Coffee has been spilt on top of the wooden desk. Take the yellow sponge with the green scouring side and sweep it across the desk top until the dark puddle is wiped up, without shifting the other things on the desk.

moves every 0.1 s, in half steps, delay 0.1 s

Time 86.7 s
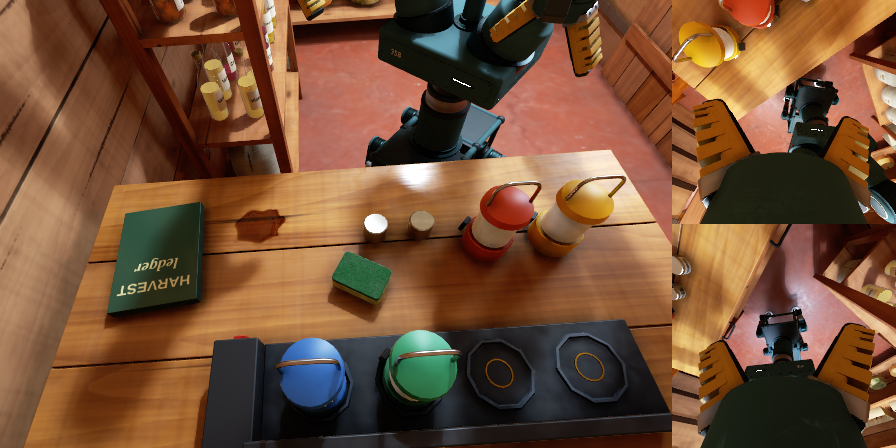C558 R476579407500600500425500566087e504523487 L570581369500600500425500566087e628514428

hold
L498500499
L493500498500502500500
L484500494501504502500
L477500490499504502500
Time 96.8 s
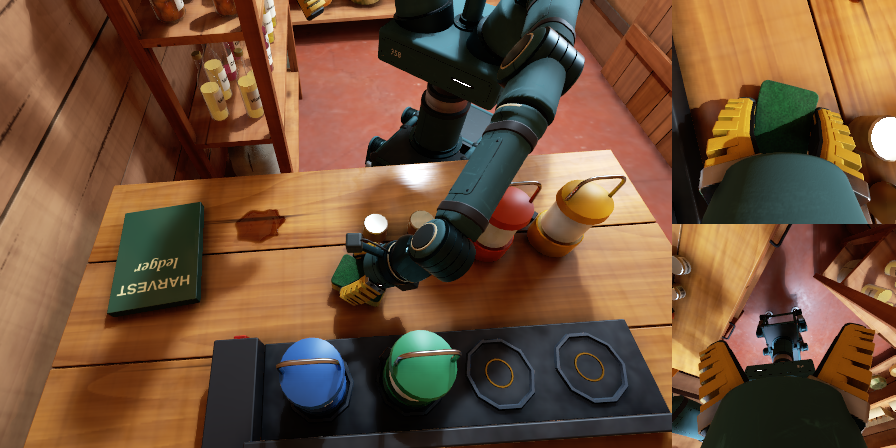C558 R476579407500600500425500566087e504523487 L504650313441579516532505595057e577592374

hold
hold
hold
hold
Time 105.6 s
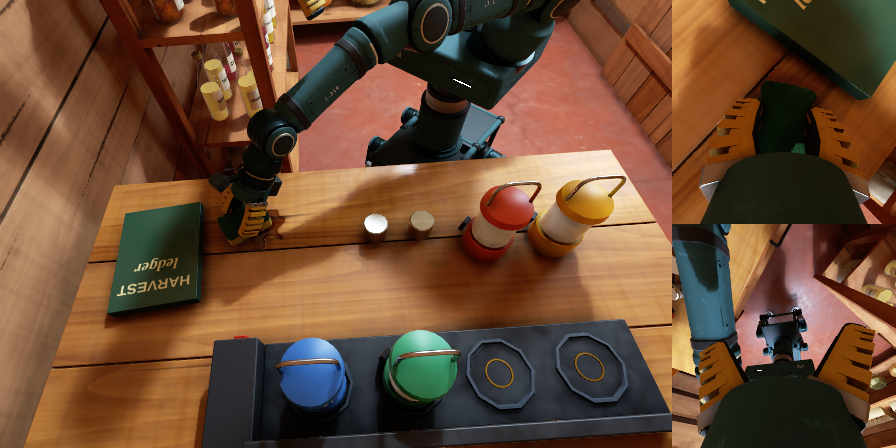C558 R476579407500600500425500566087e504523487 L445650343454579459438504578045e534592412

L512502482
L514502482
L514502484
L513502486
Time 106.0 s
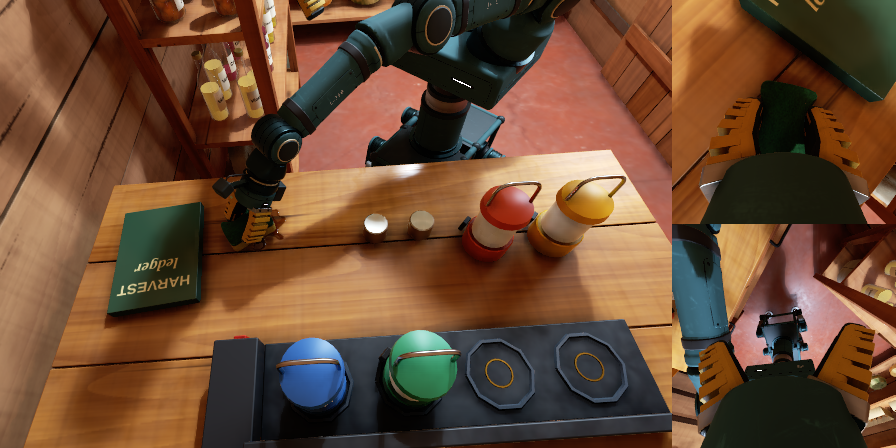C558 R476579407500600500425500566087e504523487 L448650340454579459438504578045e535591410

L512504484
L514504484
L514502484
L514502484
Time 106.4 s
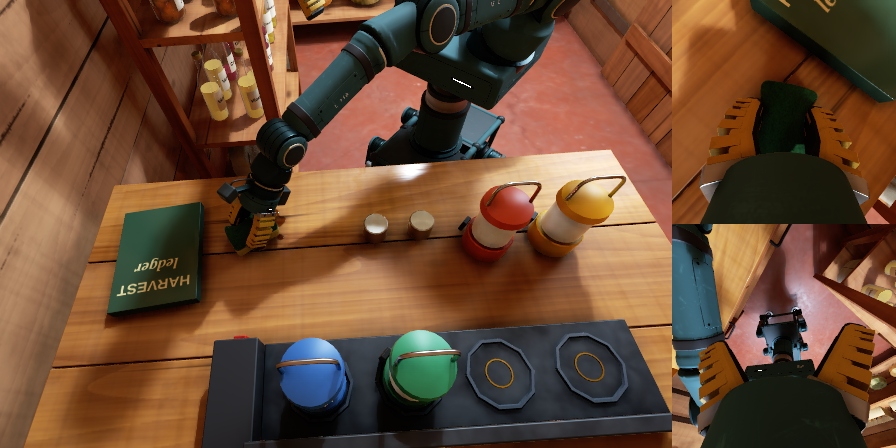C558 R476579407500600500425500566087e504523487 L450651337454579459438504578045e536589409

L514504484
L514504484
L517504485
L517502485
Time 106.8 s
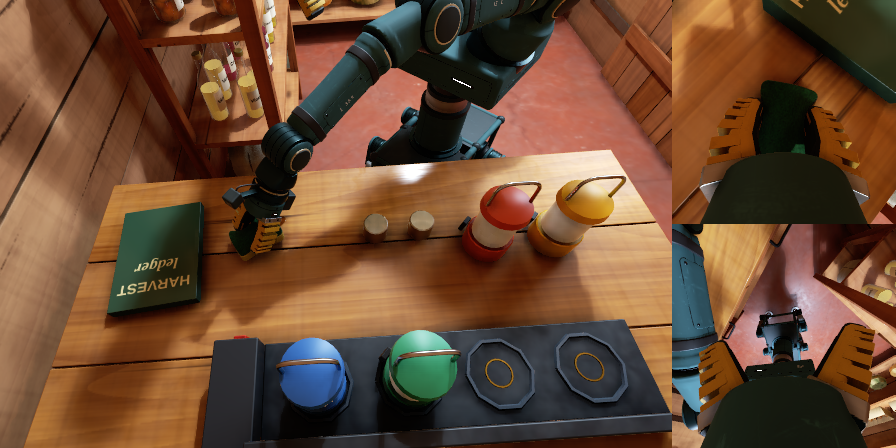C558 R476579407500600500425500566087e504523487 L453651335454579459438504578045e537588407

L517502485
L515504486
L515504488
L517504487
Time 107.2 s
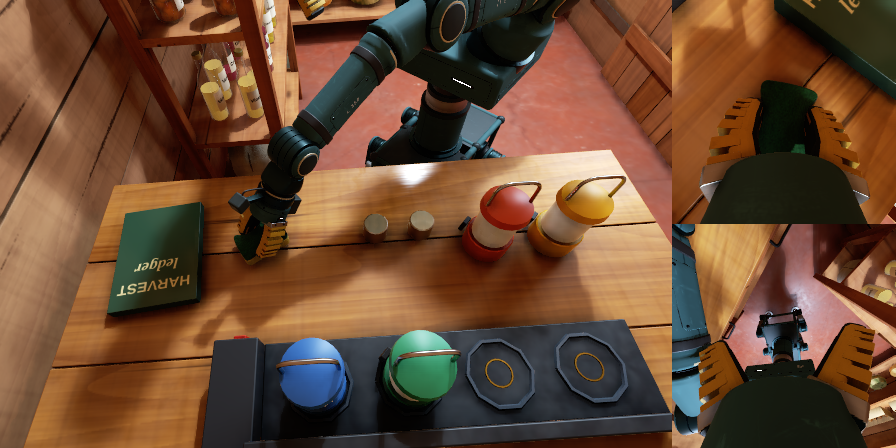C558 R476579407500600500425500566087e504523487 L456651332454579459438504578045e539586406

L519504485
L517504485
L517502487
L517502487
